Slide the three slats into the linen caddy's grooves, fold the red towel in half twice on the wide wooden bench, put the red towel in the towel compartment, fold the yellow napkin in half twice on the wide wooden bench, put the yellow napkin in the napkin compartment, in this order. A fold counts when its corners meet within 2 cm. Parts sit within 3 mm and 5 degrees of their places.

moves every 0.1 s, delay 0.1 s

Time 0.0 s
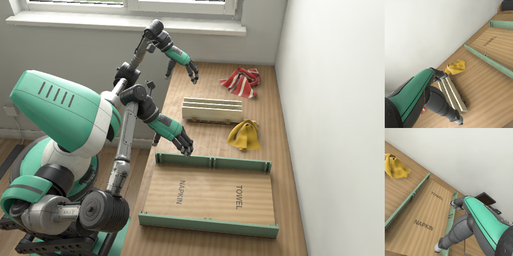C541 R487682435500600500598500479096t515488623i521606624m504606625r487607622l472604602e449672365 L490676528500600500402500521096t515512623i521394624m504394625r487393622l472396602e427695564

hold
R499496500e497494499 L499496500
R497488500500500499500e492483498 L497488500500500499500e496489501
R496479501e487472498 L496480501e492480502
R496473501500500499500e485466499 L496474501500500499500e489471502
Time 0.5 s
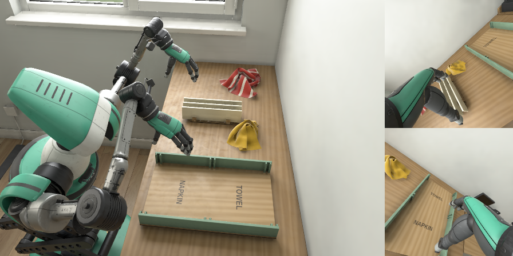C541 R486677435501600500598499479096t515488623i521606624m504606625r487607622l472604602e446665364 L489672528501600500402501521096t515512623i521394624m504394625r487393622l472396602e425690565

R498471500e485465500 L497471500e487464502
R500475499e487470500 L500474500e488467502
R501479500e489474500 L502479500e490472502
R501483500e491477500 L501483499e491476502
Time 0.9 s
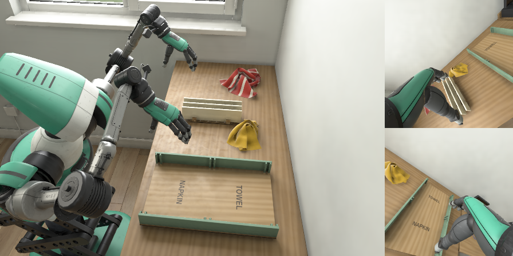C541 R485664435501600500598499479096t515488623i521606624m504606625r487607622l472604602e440651364 L489659528501600500402501521096t515512623i521394624m504394625r487393622l472396602e420676566

R501483500e491477500 L501482500e490475502
R501483499e492478500 L500483500e490475502
R501484499e492478500 L501483499500500500500e490474502
R502487499e492479499 L502487499e492476502
